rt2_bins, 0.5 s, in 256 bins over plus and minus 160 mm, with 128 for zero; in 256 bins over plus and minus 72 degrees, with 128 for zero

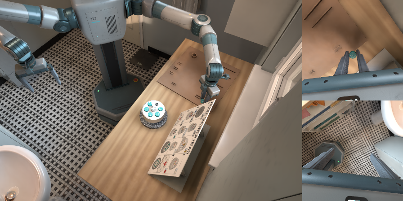R 446 -404 251, 0 0 -100, 0 -100 0, 128. L 729 423 73, 1 0 -100, 100 2 1, 25. Base. Camera 1245 -96 1088, -52 18 -84, 35 94 -1

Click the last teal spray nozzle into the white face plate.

0 128 128 128 128 128 128 0 124 119 132 128 128 131 228 128 128 128
